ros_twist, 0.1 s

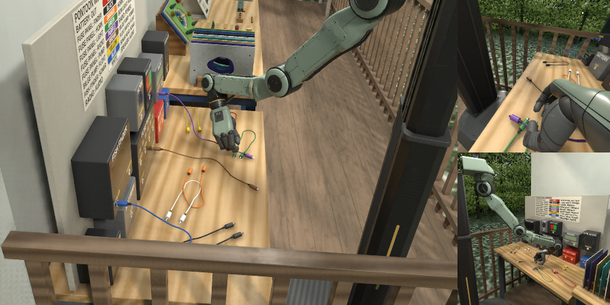R 450 -165 42, -43 -11 -89, -16 99 -4, 11, tips 22 35 128, 23 78 131, 8 53 90, -13 48 80. Base. Camera 130 1264 964, 20 -82 -54, -96 -28 6

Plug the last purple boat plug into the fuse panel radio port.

twist: {linear: {x: -0.011, y: 0.001, z: 0.002}, angular: {x: 0.07, y: 0.14, z: 0.05}}
gripper: {position: 0.011}
thumb: {thumb_x: 0.000, thumb_y: 0.000, thumb_z: 0.000}
index: {index_x: 0.000, index_y: 0.000, index_z: 0.000}
middle: {middle_x: 0.000, middle_y: 0.000, middle_z: 0.000}
ring: {ring_x: 0.000, ring_y: 0.000, ring_z: 0.000}
cmd_vel: {linear: {x: 0.000, y: 0.000}, angular: {z: 0.00}}
